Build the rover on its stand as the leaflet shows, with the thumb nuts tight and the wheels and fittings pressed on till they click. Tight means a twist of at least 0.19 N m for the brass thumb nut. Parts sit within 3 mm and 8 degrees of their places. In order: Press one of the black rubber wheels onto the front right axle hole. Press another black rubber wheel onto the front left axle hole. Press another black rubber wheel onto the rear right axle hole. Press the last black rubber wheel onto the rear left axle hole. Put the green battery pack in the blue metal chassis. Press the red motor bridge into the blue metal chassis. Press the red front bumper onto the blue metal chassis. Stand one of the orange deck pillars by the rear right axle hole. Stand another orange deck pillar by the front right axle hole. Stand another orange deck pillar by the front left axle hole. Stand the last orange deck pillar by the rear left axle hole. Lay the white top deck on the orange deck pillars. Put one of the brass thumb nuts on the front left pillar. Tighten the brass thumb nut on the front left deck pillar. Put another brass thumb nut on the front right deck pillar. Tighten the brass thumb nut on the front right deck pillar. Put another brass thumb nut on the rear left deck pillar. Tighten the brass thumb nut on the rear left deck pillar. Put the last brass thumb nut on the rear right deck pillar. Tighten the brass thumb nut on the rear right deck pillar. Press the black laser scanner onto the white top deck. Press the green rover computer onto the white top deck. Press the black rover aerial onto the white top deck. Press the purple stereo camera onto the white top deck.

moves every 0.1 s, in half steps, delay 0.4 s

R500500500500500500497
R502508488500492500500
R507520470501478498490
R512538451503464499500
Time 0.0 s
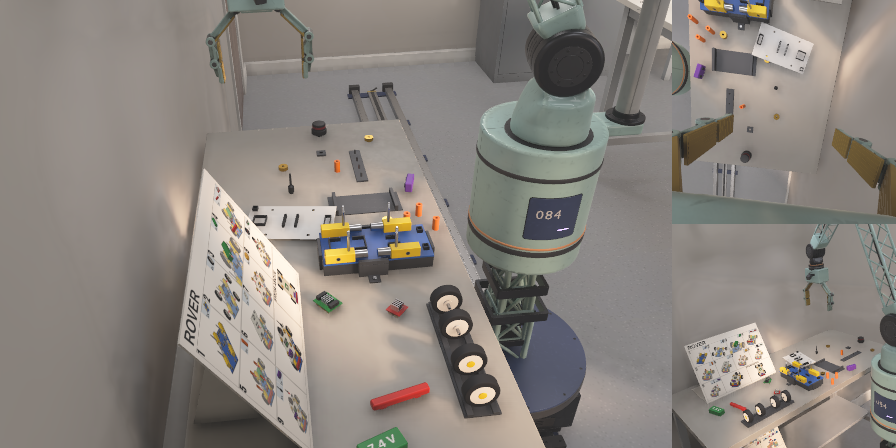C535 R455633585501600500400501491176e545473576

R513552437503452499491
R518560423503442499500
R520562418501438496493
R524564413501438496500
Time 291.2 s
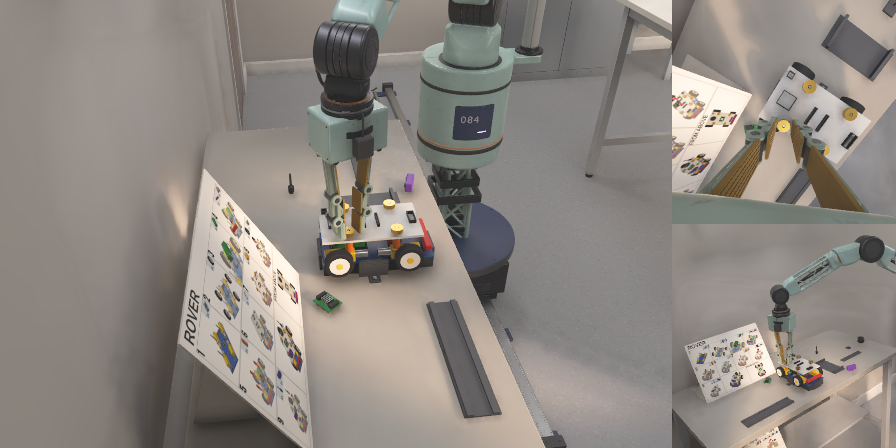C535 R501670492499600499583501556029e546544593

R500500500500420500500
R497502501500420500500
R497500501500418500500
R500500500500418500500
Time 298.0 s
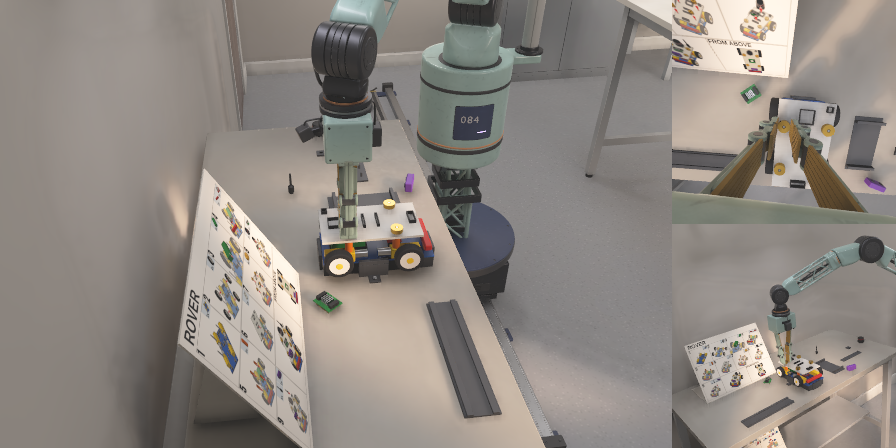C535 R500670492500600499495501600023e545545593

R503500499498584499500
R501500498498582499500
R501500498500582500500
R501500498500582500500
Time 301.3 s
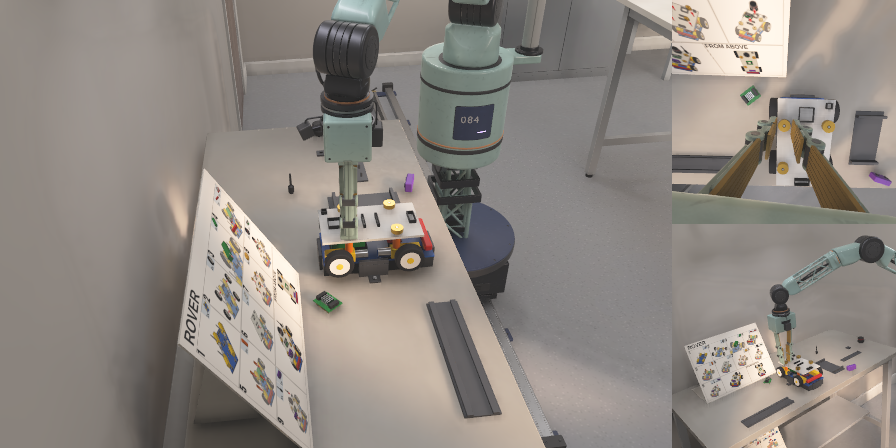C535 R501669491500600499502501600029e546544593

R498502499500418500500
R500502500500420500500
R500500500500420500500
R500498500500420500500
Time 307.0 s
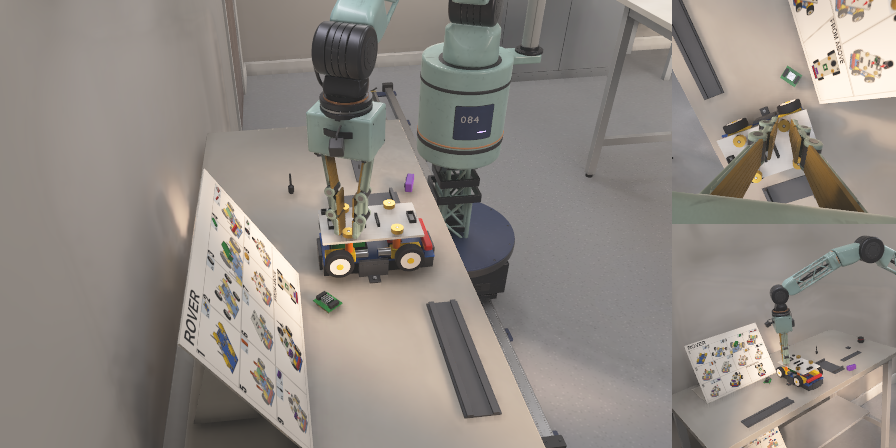C535 R501670491501600500408501538023e545545593

R498502499500582500500
R498502499500584500500
R498502499499584502500
R498502499500582500500
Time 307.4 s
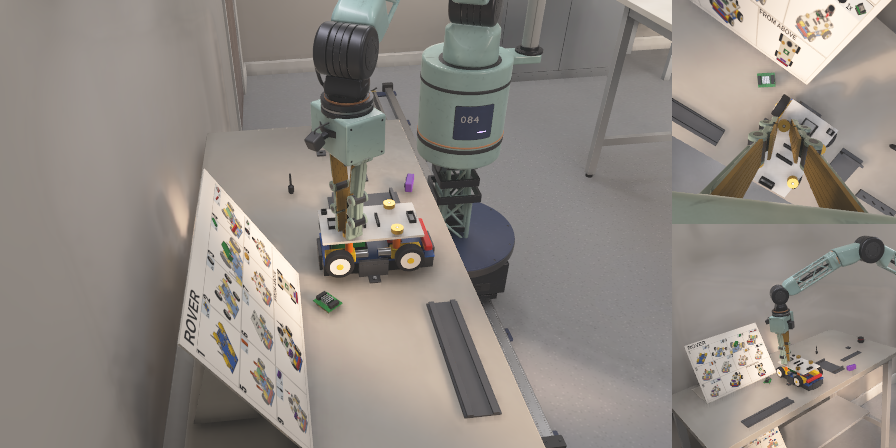C535 R501670491500600499454501589023e546545593

R500502500498582499500
R498502499498584499500
R500502500499584502500
R500502500502582501500
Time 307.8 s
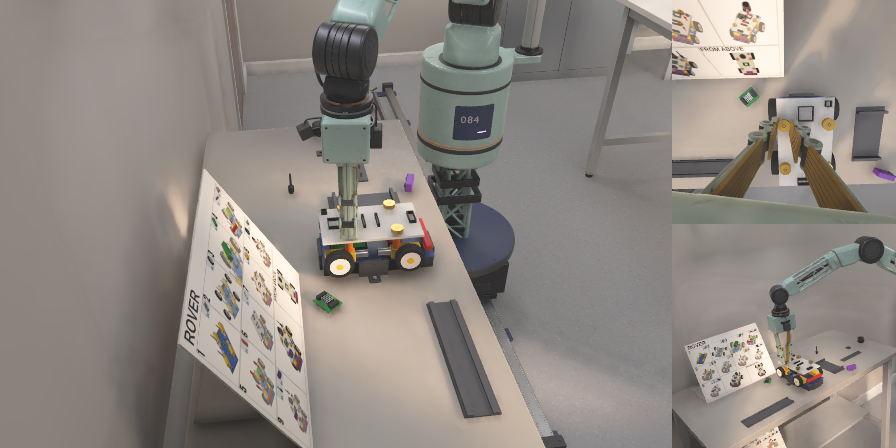C535 R501670491500600499507501600023e546545593

R500502500500582500500
R497500501498582499500
R497500501500584500500
R497500501500584500500
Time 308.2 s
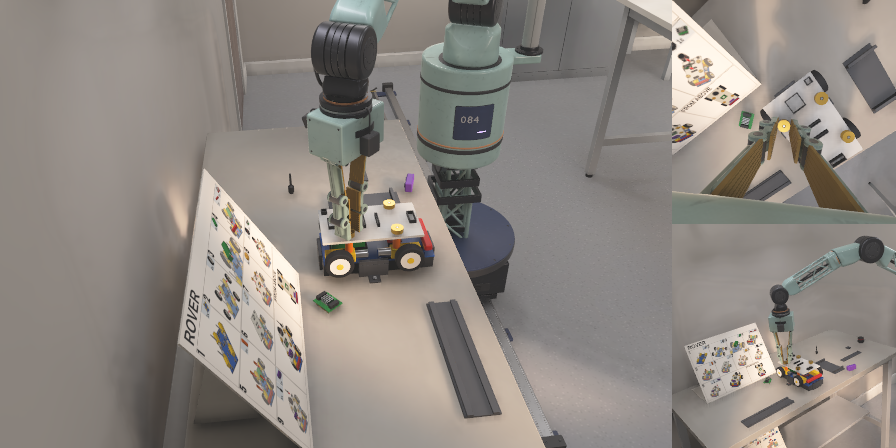C535 R501670491500600499570501572023e546545593

R500500500500568500500
R500500500500546500514
R501500498500524500506
hold
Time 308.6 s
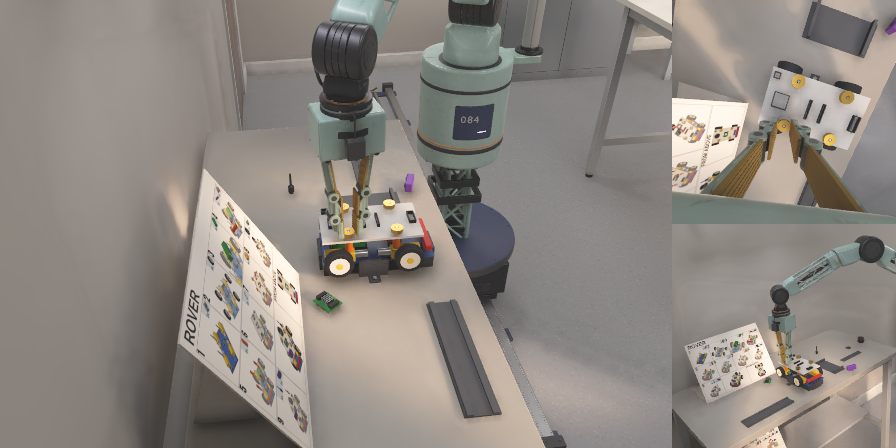C535 R501670491499600500598501518023e545545593

hold
hold
R500500500500478500500
R500498500500446500500
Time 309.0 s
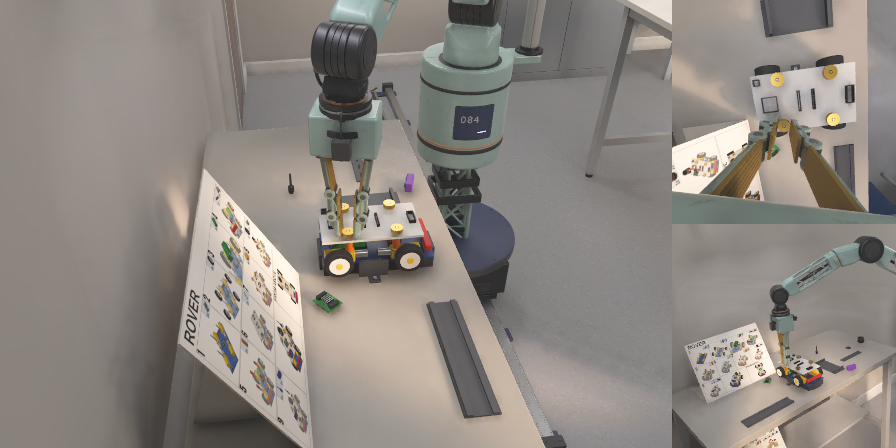C535 R501670491499600500598501481024e545545593

R500498500500424500500
R500498500500418500500
R500498500500418500500
R500500500500418500500
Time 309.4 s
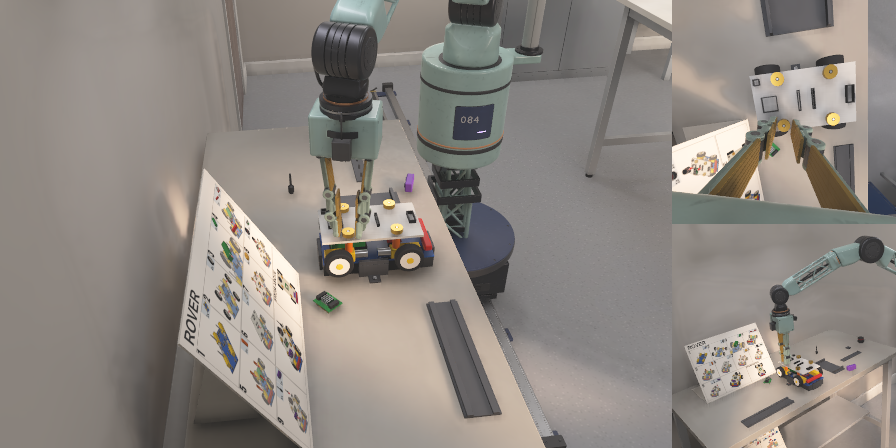C535 R501670491499600500599501486029e545545593

R500500500500420500500
R500500500500418500500
R500500500500418500500
R500500500500420500500
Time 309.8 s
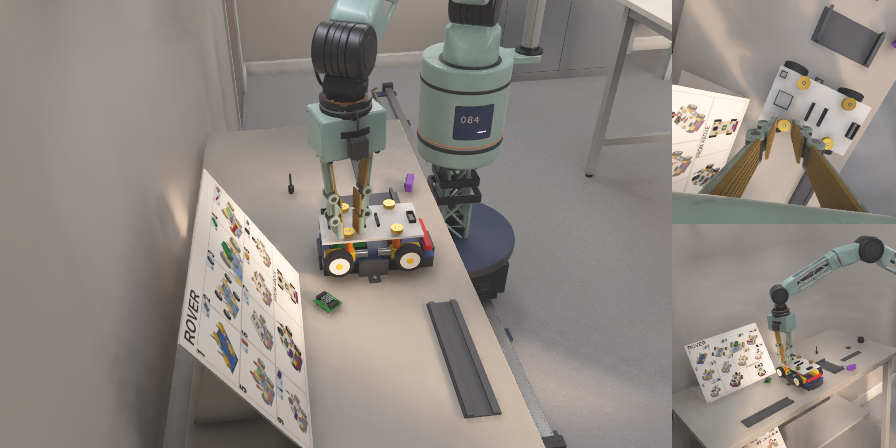C535 R501669491499600499590501543029e545545593

R500502500500420500500
R500500500500418500500
R500500500500418500500
R500500500500420500500
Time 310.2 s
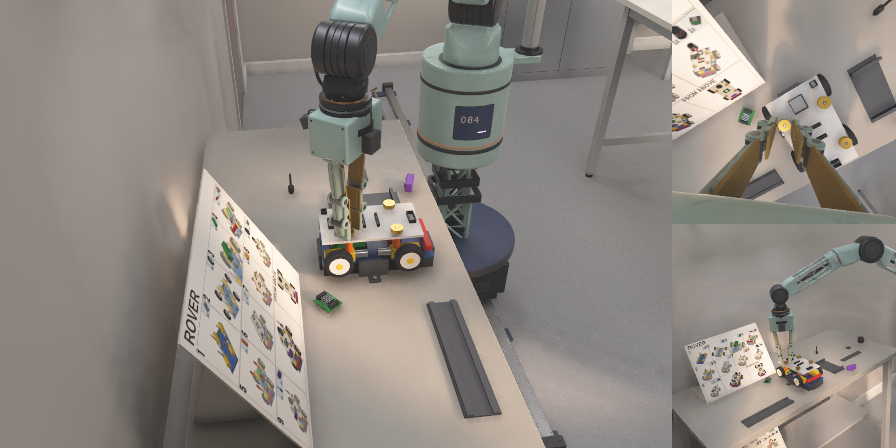C535 R501669491500600499549501587029e545545593

R500500500499420502500
R500500500499418502500
R502500501500418500500
R500500500500418500500
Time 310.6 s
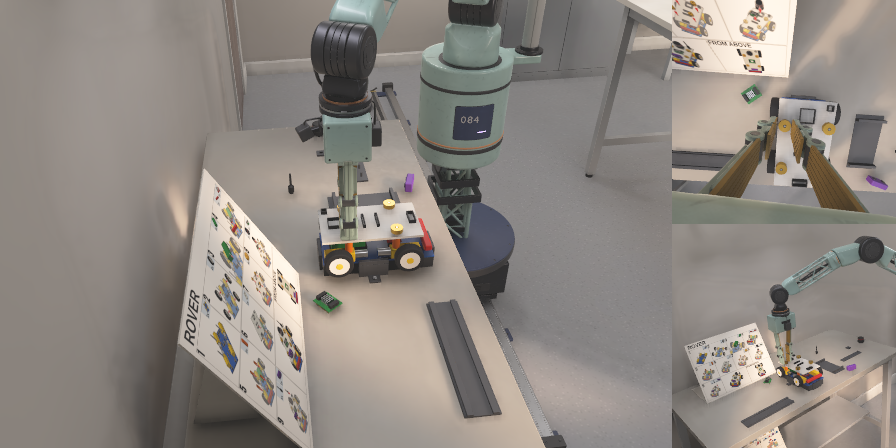C535 R501669491501600499490501599029e545545593

R499500502500420500500
R499498502500420500500
R498500499502420501500
R501500498502418501500
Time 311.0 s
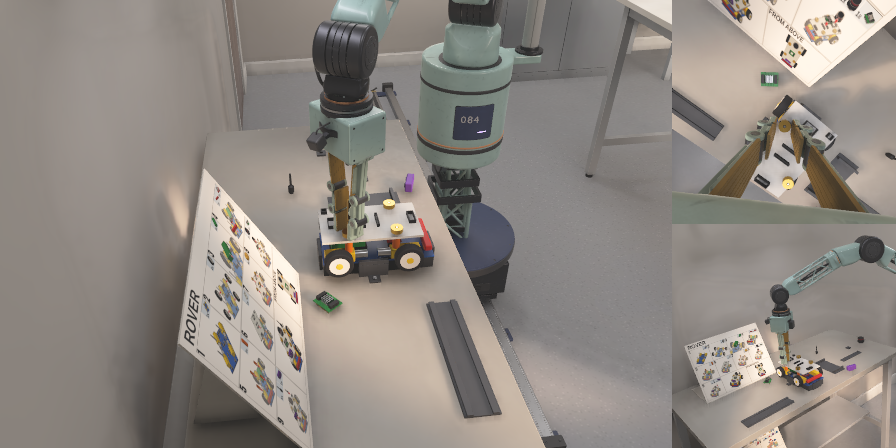C535 R501669491501600499435501576029e546544593

R501500498500418500500
R500500500500420500500
R499500502500440500500
R500500500500472500500
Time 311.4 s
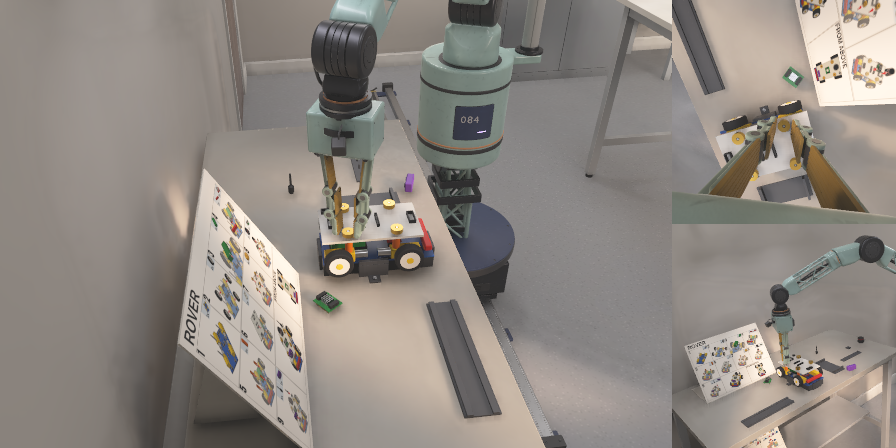C535 R500669491501600500403501525029e545545593

hold
hold
hold
R502502501
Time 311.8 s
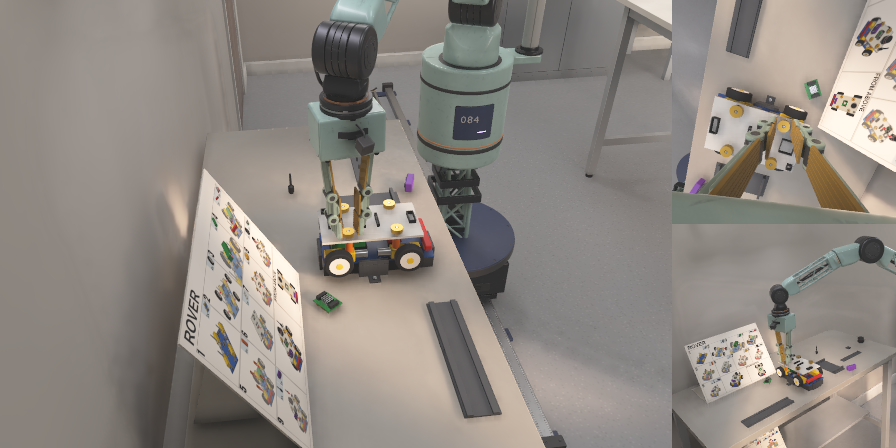C535 R501669491501600501404501474029e546545593

R502504501500500500481
hold
hold
hold
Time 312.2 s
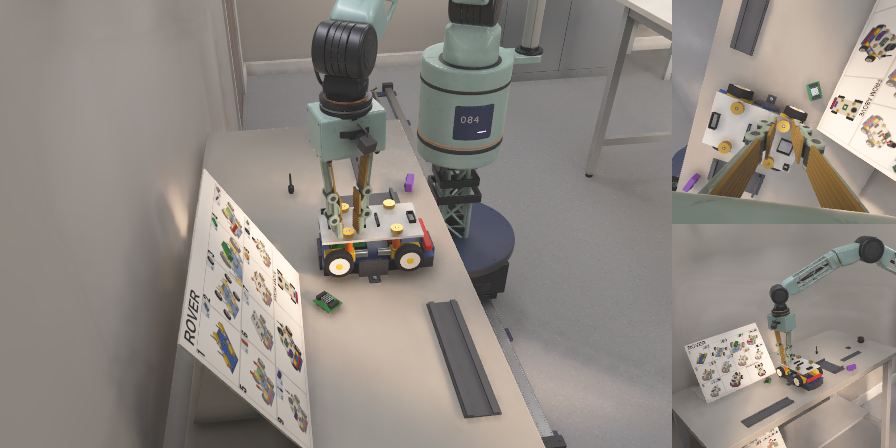C535 R501669491501600501405501468029e546545593

R500500500500506500500
R500500500500534500500
R500502500500564500500
R500500500500578500500
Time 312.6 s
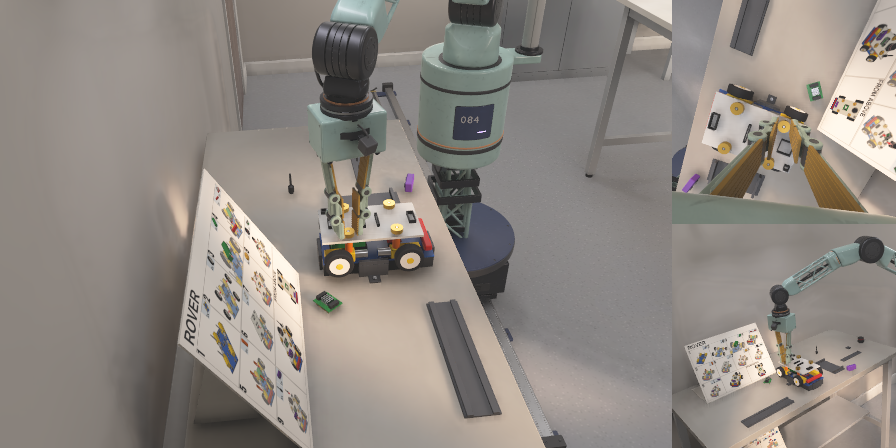C535 R501670491501600501405501468023e546545593

R500500500500582500500
R500500500500582500500
R502500501500580500500
R502500501500580500500
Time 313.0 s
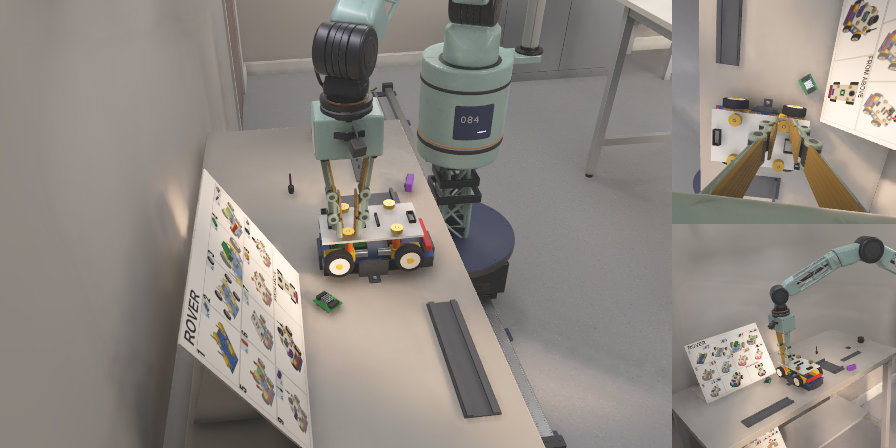C535 R501670491501600500400501499023e546545593

R502500501500580500500
R502500501500582500500
R502500501500582500500
R502500501500580500500
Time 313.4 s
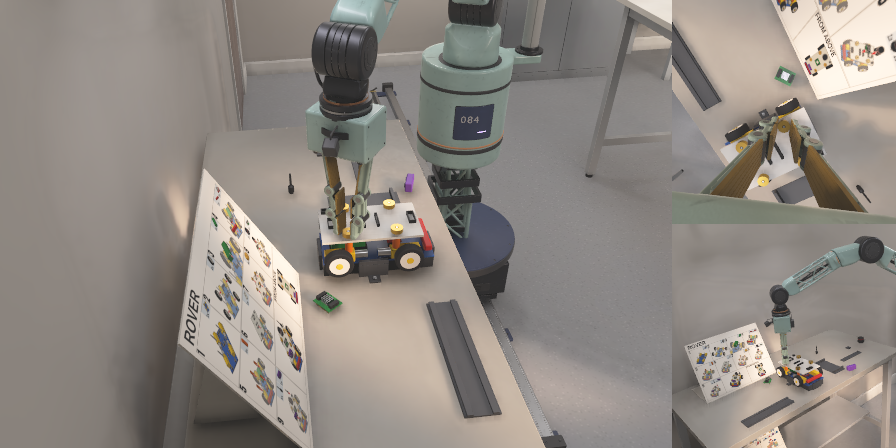C535 R501670491501600500417501556023e545545593

R502500501500580500500
R503500499500580500500
R503500499500582500500
R501500498498582499500
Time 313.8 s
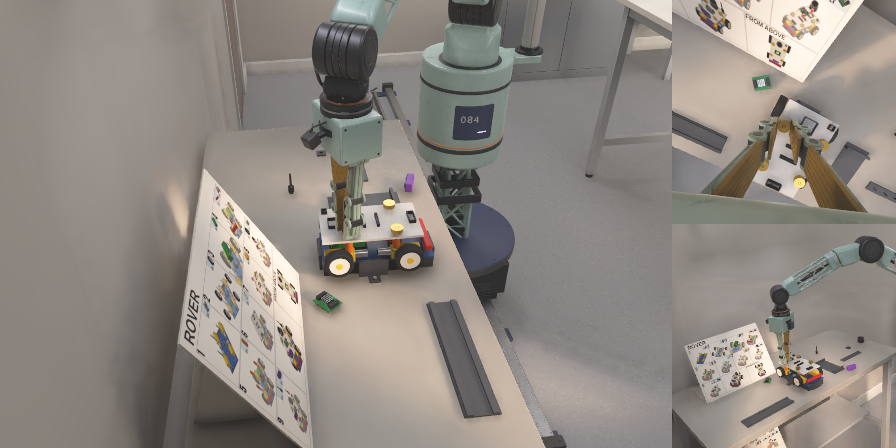C535 R501670492500600499465501594023e546545593

R501500498498580499500
R501500498498580499500
R501500498500582500500
R500500500500582500500
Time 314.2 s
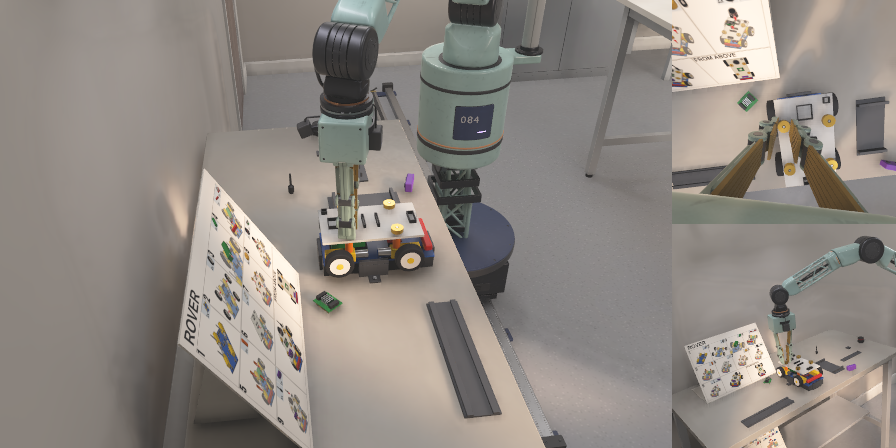C535 R501670492499600499517501599023e546545593

R500500500500584500500
R500500500498582499500
R500500500500570500500
R500500500500550500500
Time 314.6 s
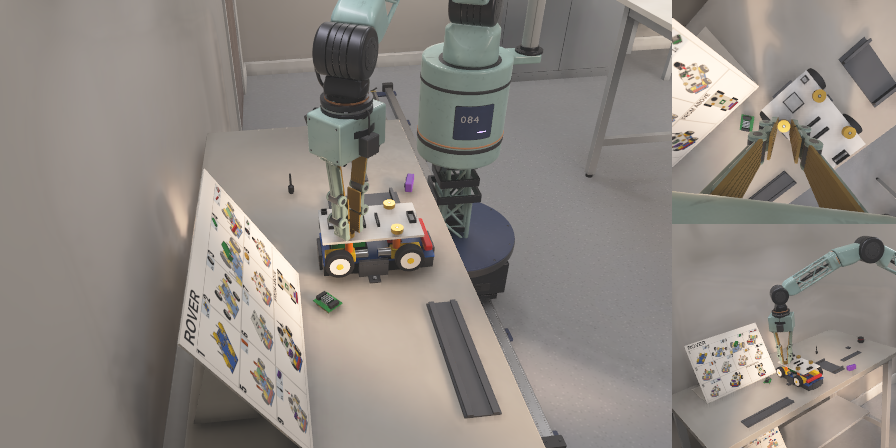C535 R501670491499600500575501567024e546545593

R500500500500530500500
hold
R500500500500504500500
hold
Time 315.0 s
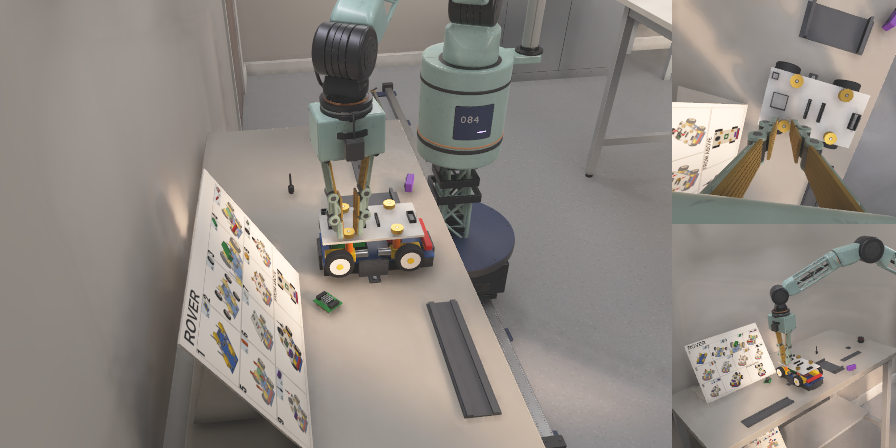C535 R501670491499600500598501518024e546545593

hold
R500500500500500500515
R500500500500500500506
hold
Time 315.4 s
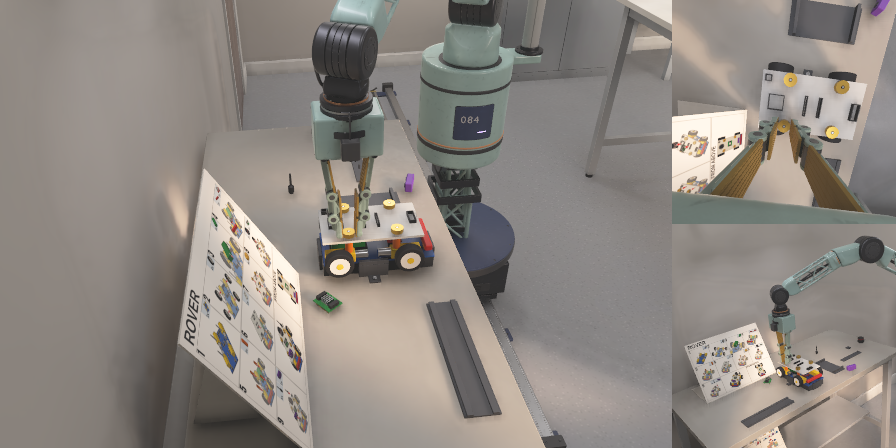C535 R501670491499600500600501509023e546545593

hold
hold
hold
hold
hold
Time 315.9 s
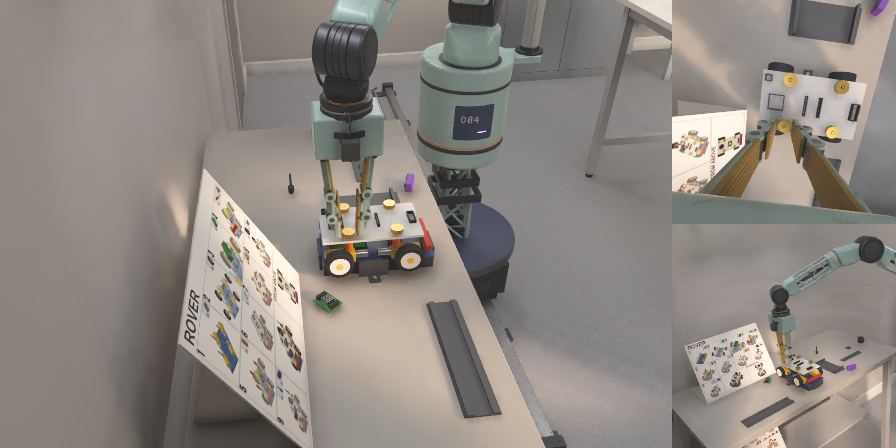C535 R501670491499600500600501509030e546545593

R498478512
R497458533500498500503
R491460571
R486482603500496500505
R481498621501494498500
R484500626503494499500
R483508628503494499500
R486510627504494499505
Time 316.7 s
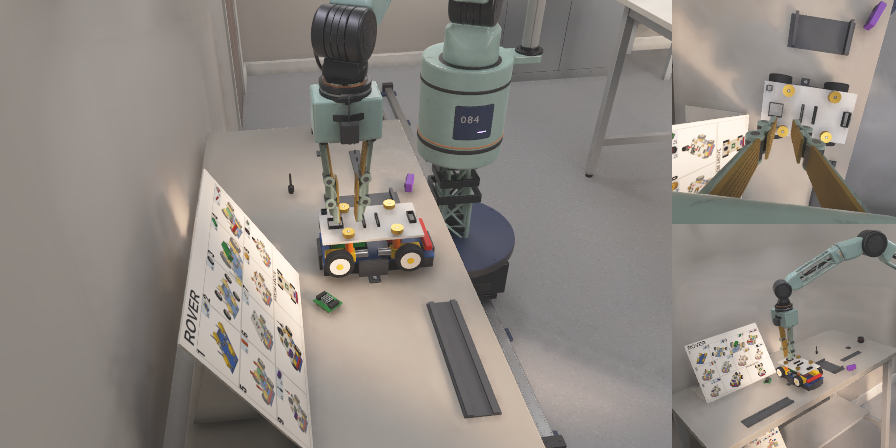C535 R500664499499600499600502510030e546536599

R482512625504494499500
R483512622504494499500
R483514624505494498500
R485514622505494498504
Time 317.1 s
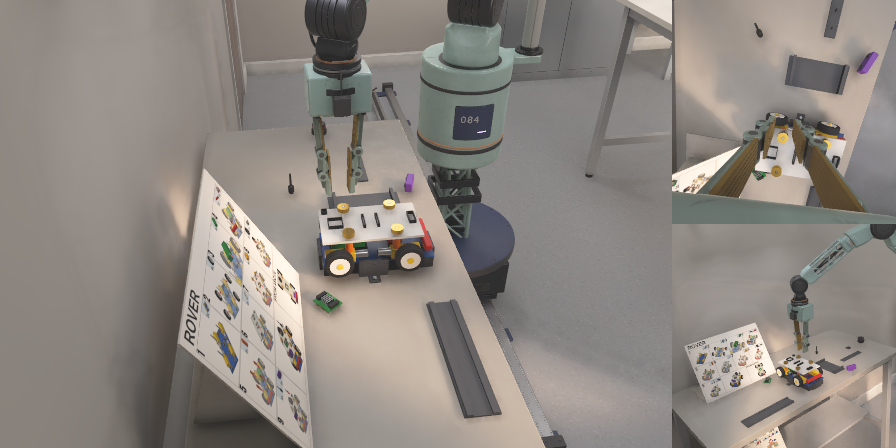C535 R497665525499600498599502514035e545519616

R483516622504494499500
R483516622504494499503
R484516620506494500500
R483516617506494500500
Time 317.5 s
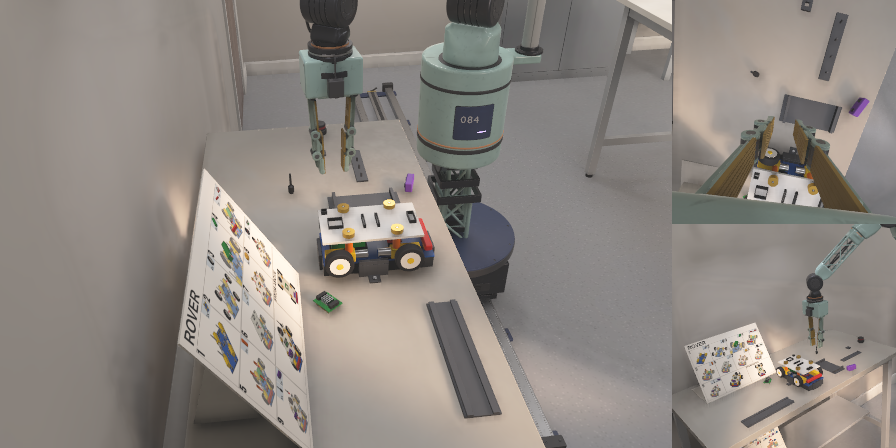C535 R493667552499600497598502519040e543508630

R484516620504494499500
R485518624504496499504
R487516623504496499500
R488516621504494499500
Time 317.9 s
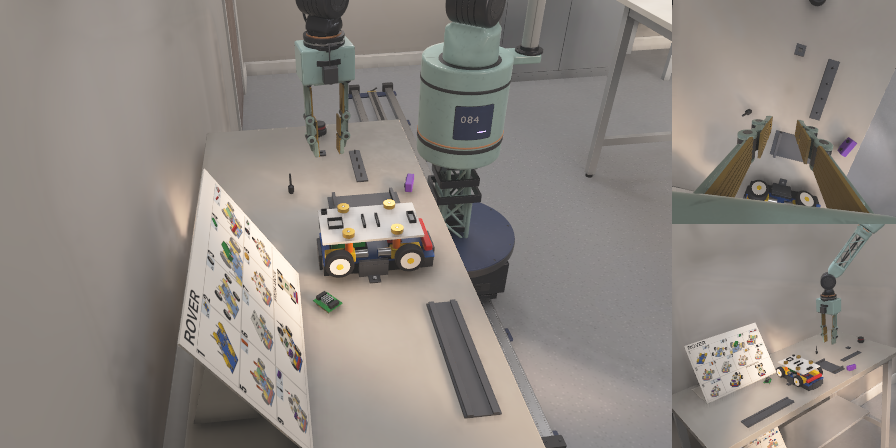C535 R490671578499600497597502523047e540501643

R485514622504494499500
R483518622506494502505
R481520621506494502500
R483520615506494500500
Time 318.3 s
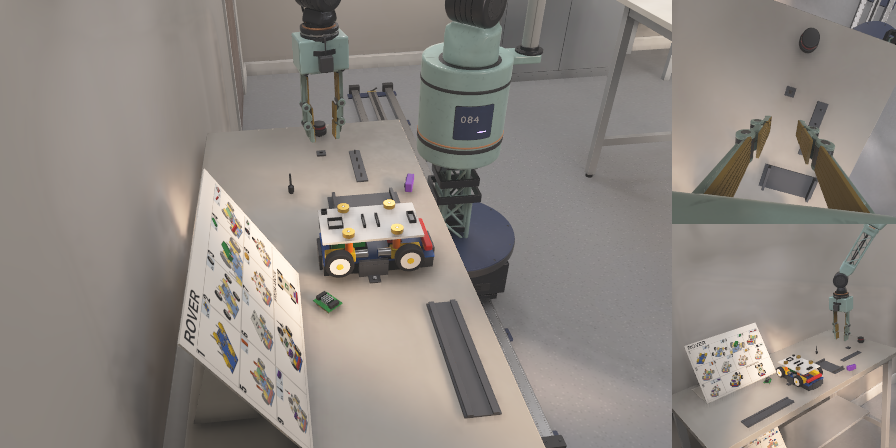C535 R487674604499600497596501527051e537496655

R487518595
R490516569504498499500
R495510537
R498504512506498502504
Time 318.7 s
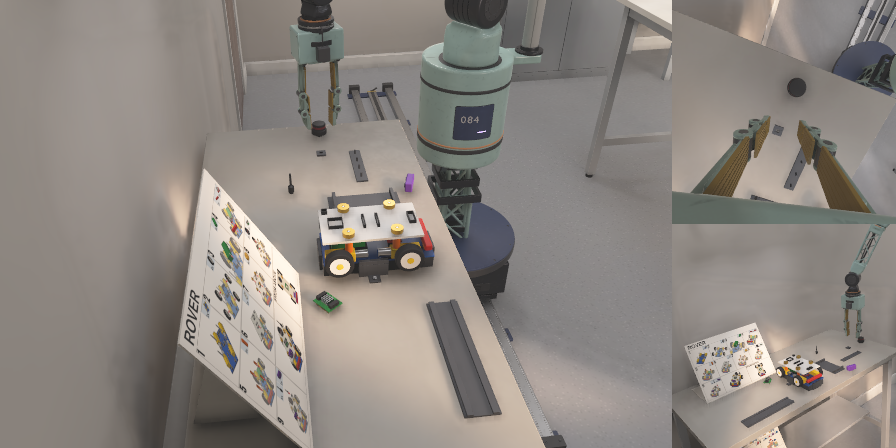C535 R484678630499600497595502531056e532492668

R501502498
hold
R498500499503500499497
hold
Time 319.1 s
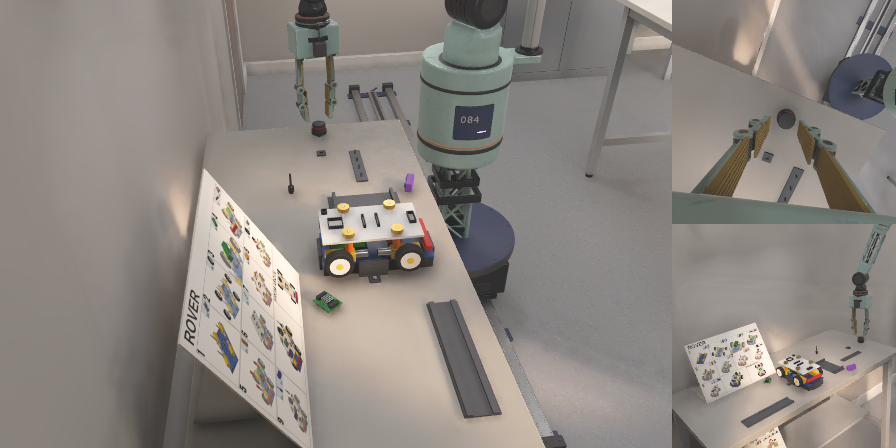C535 R482681645500600497594501533056e528492675

hold
hold
R504516501
R507532505
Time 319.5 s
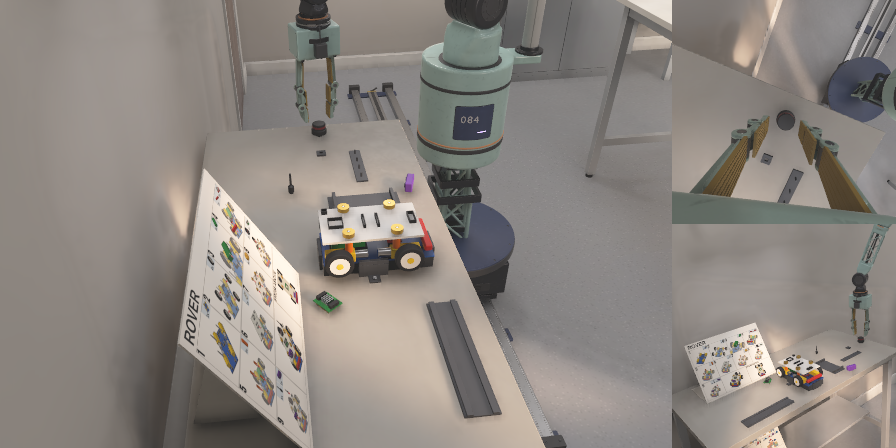C535 R482681645499600499594501534060e528492674

R505538504
R503530503
R502518501
hold
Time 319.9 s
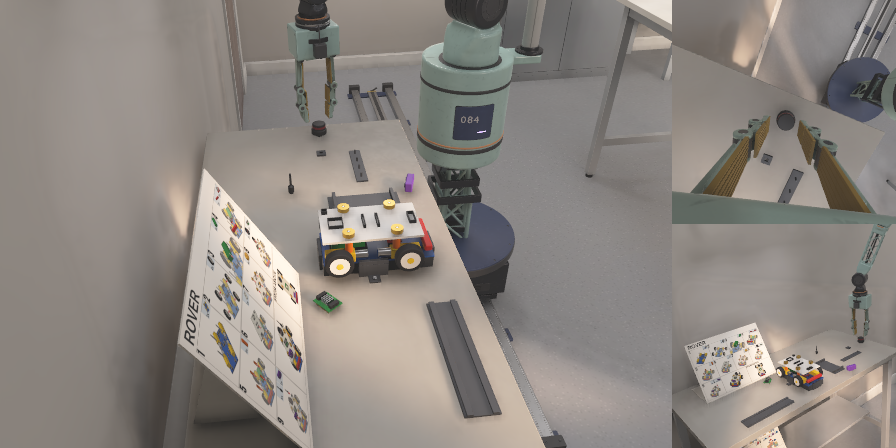C535 R482682645499600500594501534057e527493673

hold
R500498500499500502469
hold
hold
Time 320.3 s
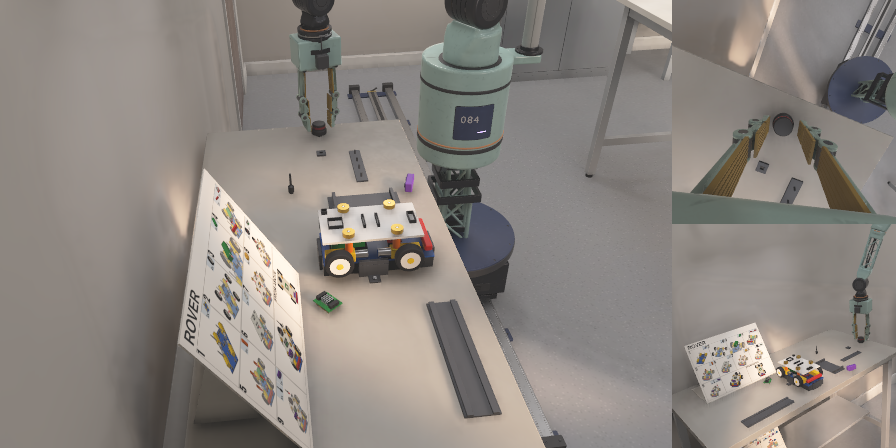C535 R483689646499600500594500534057e523497671

hold
hold
hold
hold
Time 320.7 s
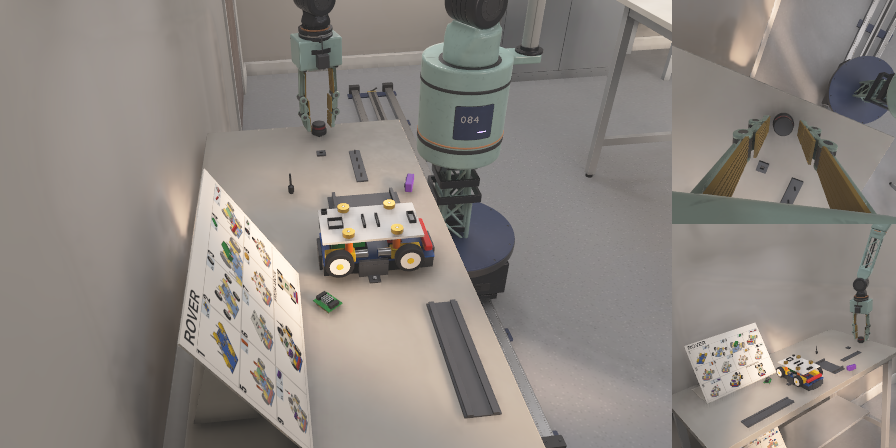C535 R483689646499600500594502534054e523496671

hold
R500480500
R500462500
R500466500
hold
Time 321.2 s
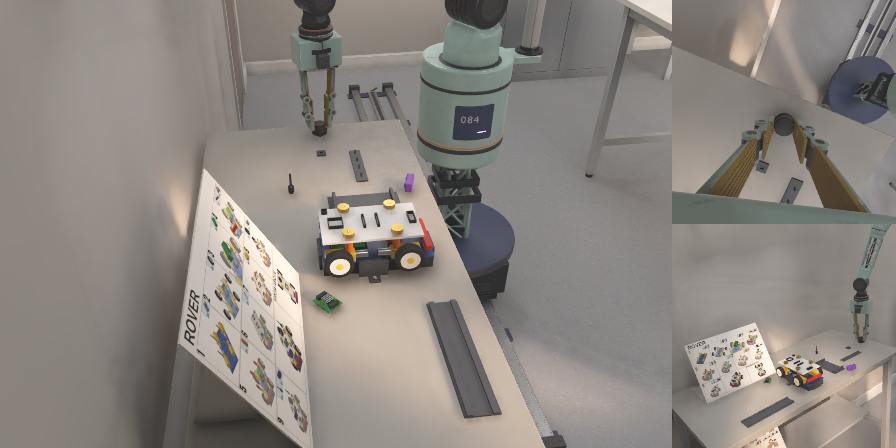C535 R483689646499600500594501534037e523496671

R498500499501500498500
hold
R500500500
R501500496
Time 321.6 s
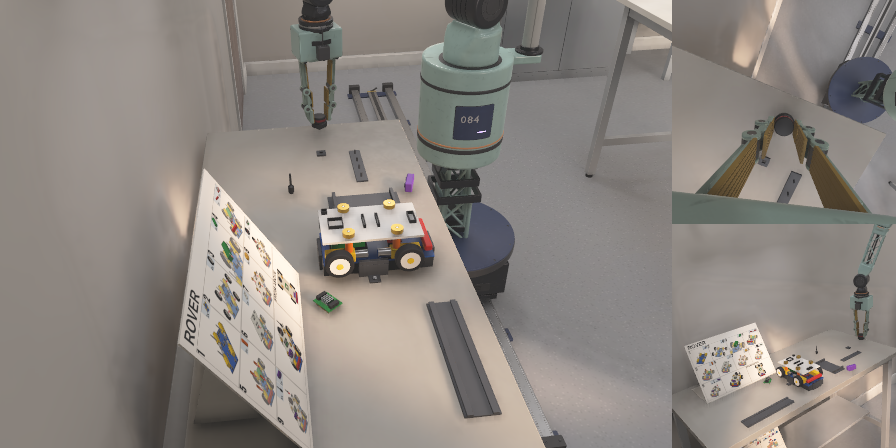C535 R483683646498600499594502534037e528493674

R503494475500496500500
R506488449500492500500
R507484422500488500500
R506480402500484500500
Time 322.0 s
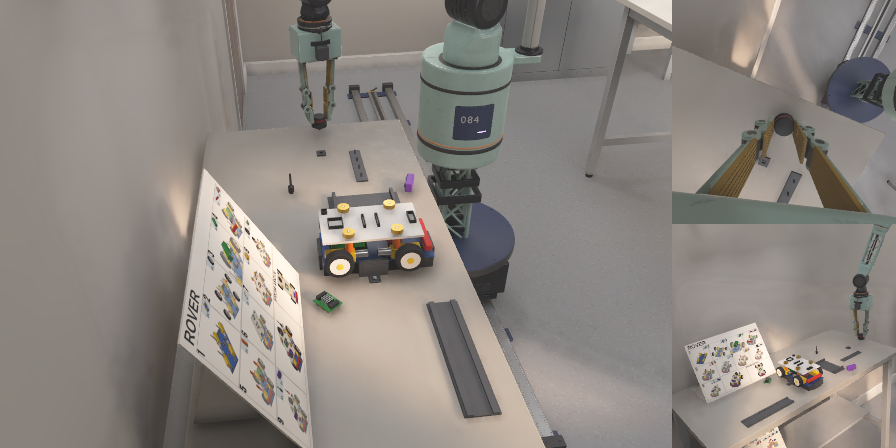C535 R483683646499600500594501534037e527493673

R508478390498482499500
R510480385496480499500
R510480385496480499500
R511478387496480499500
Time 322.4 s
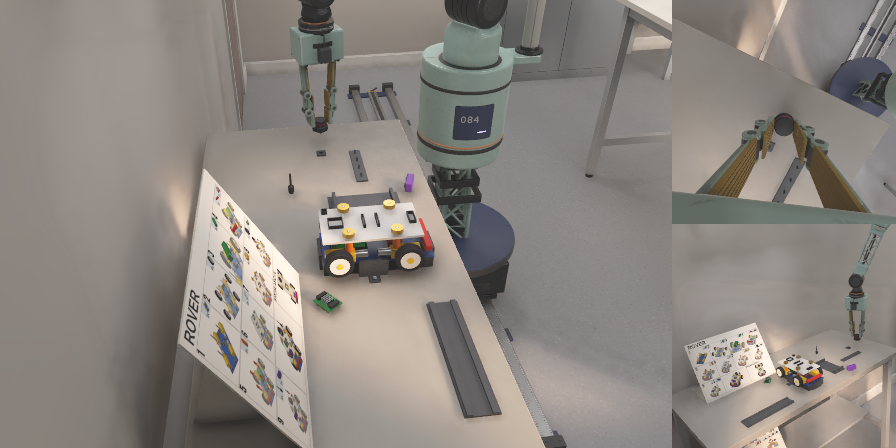C535 R484681633499600500592501540037e530493669

R511476387494482498500
R509476388494482498500
R508478386496480499500
R508482384496480501500
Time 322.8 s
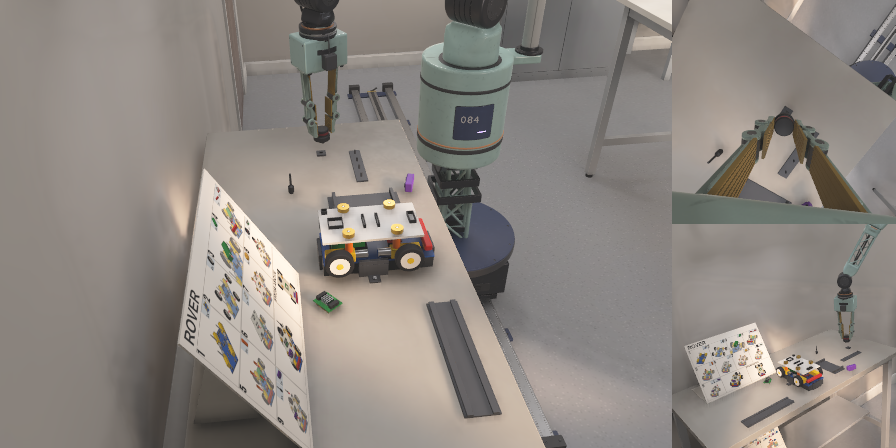C535 R486676609499600502585500553037e535495657

R508482384496482501500
R508480384496482501500
R508480384494480498500
R510478384494480498500
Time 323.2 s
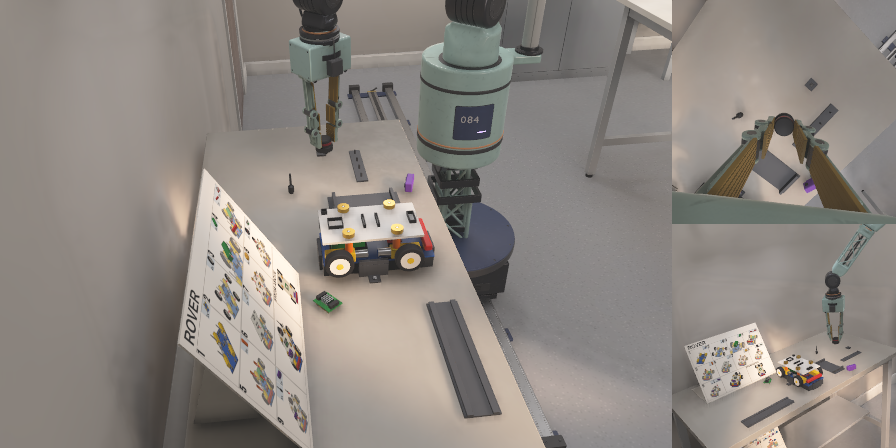C535 R488671585499600502577500564037e539499647

R508478386496482501500
R508476386496482501500
R506478383496480501500
R506480383496480501500
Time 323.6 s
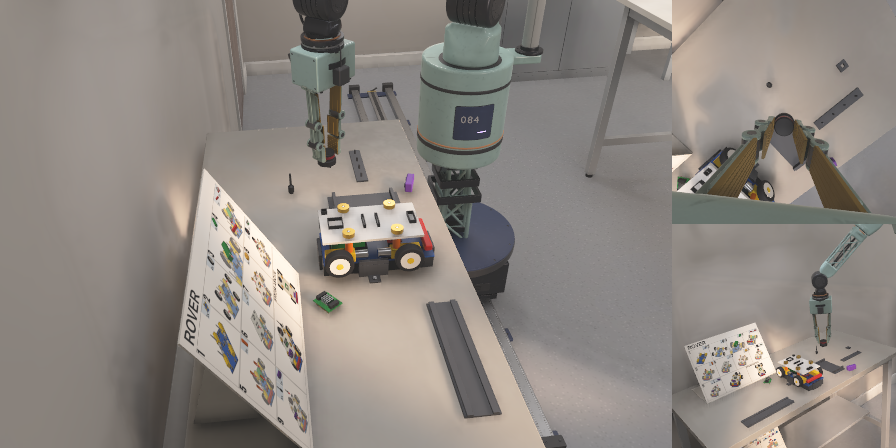C535 R490667564499600501568500573037e541505635

R509484382496480501500
R508488386496482501500
R507492392496482501500
R505496400496482501500
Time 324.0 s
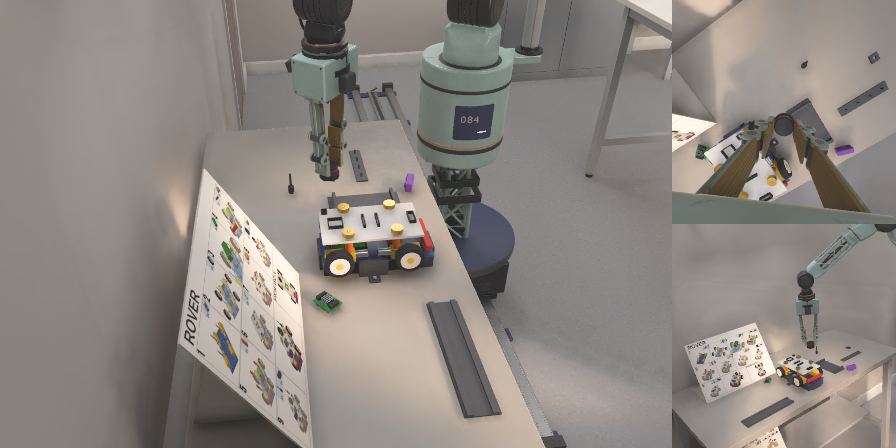C535 R492661536500600501555500583037e543513623

R504498418496486501500
R504500442496490501500
R500500470
hold
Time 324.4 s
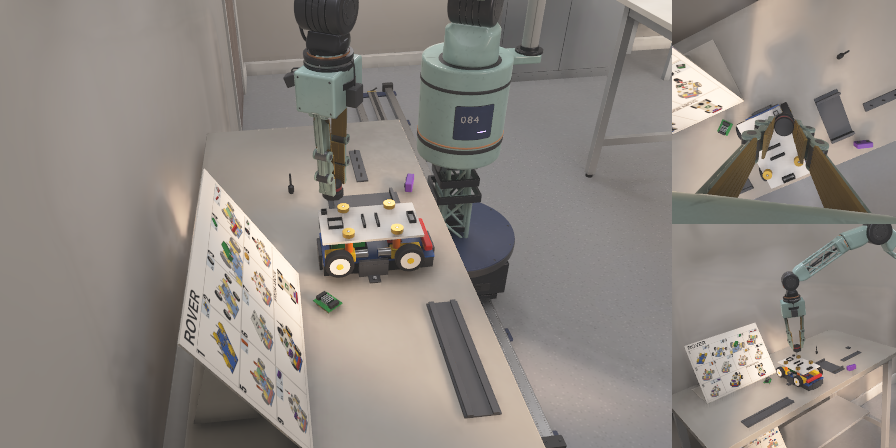C535 R494658513500600501544499590037e544526609

hold
hold
R500508500498500499500
R501518498
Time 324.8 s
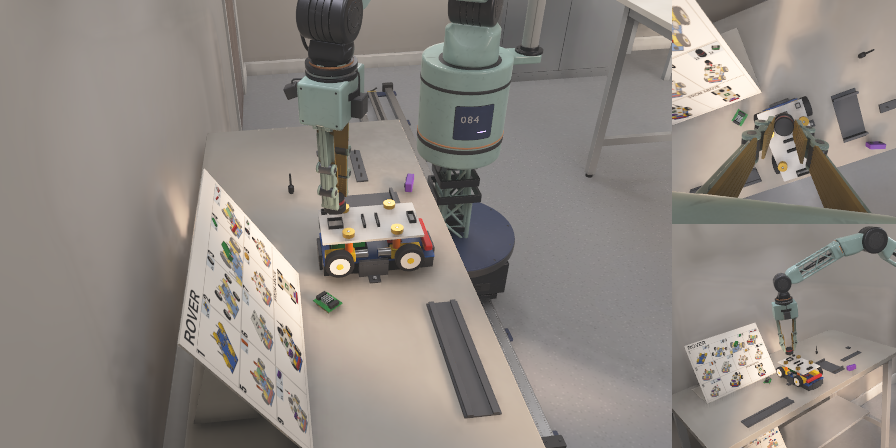C535 R495658502499600500538500593037e544535601

R501522498500498500500
R501518498
R501510498
hold
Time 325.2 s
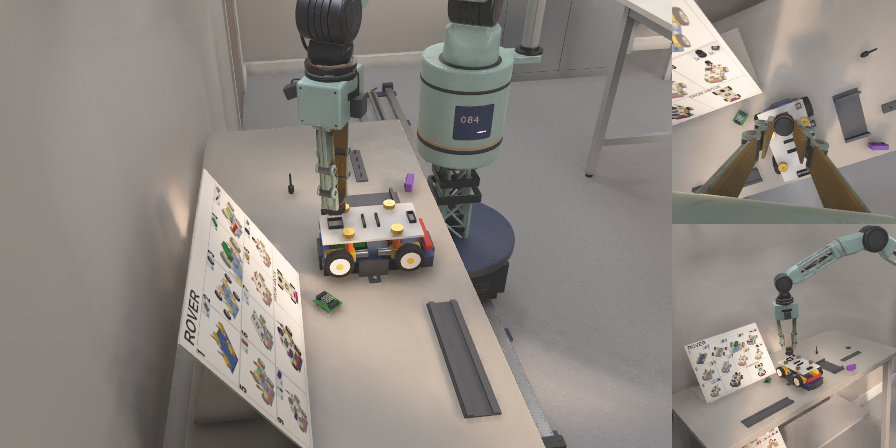C535 R495659502500600499538501592037e544534602

hold
hold
R500504500
R500508500
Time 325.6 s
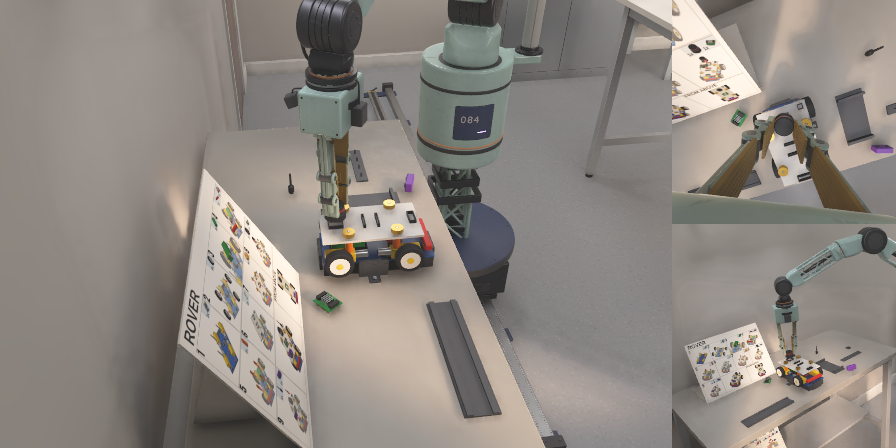C535 R495662502500600499537501593037e543536601

R500512500
R501512503
R501510503
hold
hold
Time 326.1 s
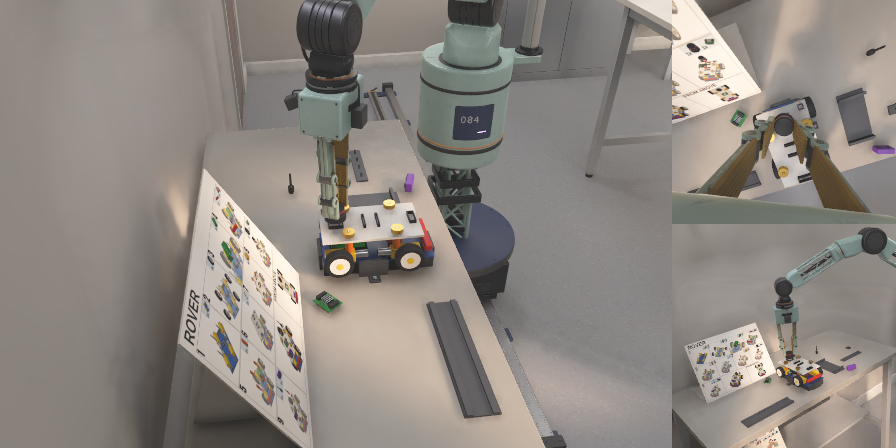C535 R495663502500600499537501593037e543536601

hold
R500506500
R500514500
hold
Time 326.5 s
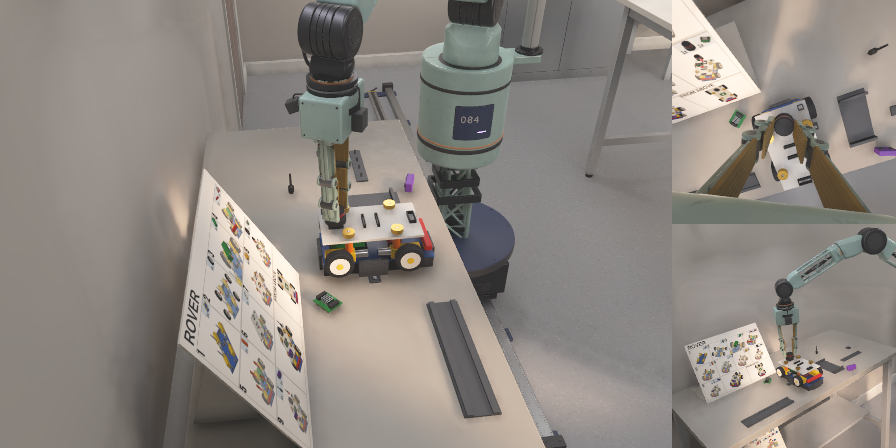C535 R495665502499600499537502593037e543536600

R500512500
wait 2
R500506500
R500502500501500498515
R500502500500500500510
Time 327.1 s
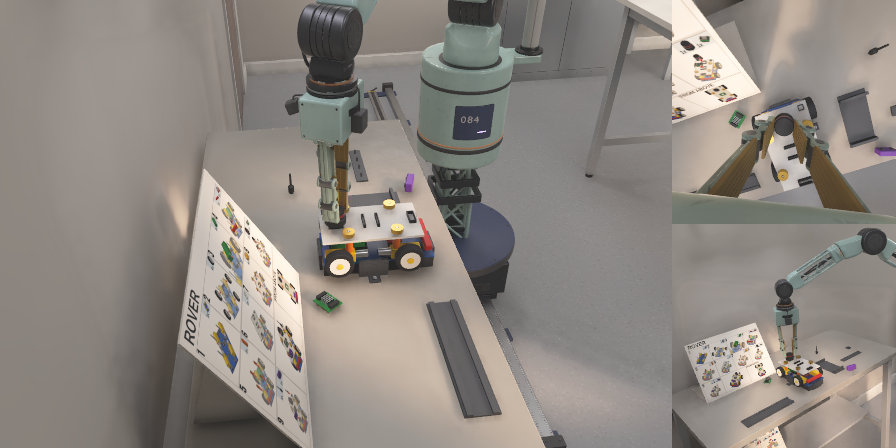C535 R495665502499600499537502593037e543537600

hold
hold
hold
hold
R498480499500502500500
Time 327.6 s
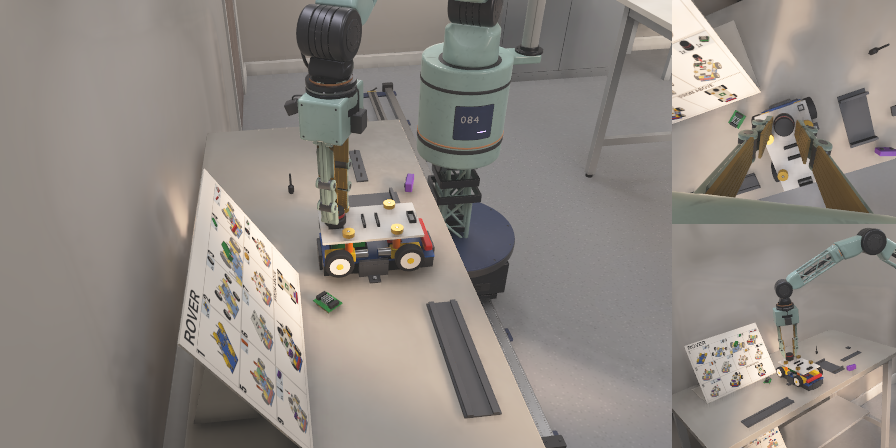C535 R495666502500600499537501593048e543537600

R497462497500504500500
R488454485500518500505
R478464473501534498500
R472484466501544498500
R474498467501546498504
